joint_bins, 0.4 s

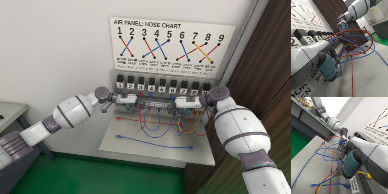R joints 81 23 -58 60 114 -76 -82, 817 -11 172, 6 35 -94, -25 91 33, 0, tips 25 44 134, 27 71 136, 9 56 78. L joints 49 40 -30 82 106 -46 -62, 809 197 106, 34 -49 -80, -42 68 -60, 0, tips 24 -44 133, 27 -71 135, 9 -56 78. Torso joints 537. Base. Camera 276 -102 708, 70 35 -63, 48 -88 4

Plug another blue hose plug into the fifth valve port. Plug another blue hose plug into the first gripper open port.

128 128 128 128 128 128 128 0 128 128 128 128 128 128 128 128 128 128 126 127 127 127 129 127 0 128 128 128 128 128 128 128 128 128 128 128 128 128
